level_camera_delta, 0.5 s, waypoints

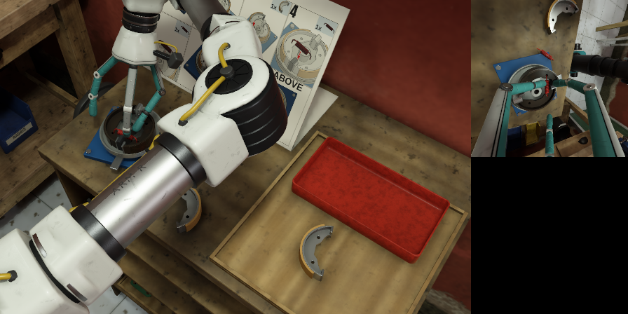R -206 778 643, -20 91 -36, -82 -35 -44, 63, tips 0 -15 199, 13 7 199, -72 42 200. Base. Camera 858, 0 81 59, 100 0 0

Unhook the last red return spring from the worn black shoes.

R497512502500499500498t500502500i500500500m500500500 B500500500
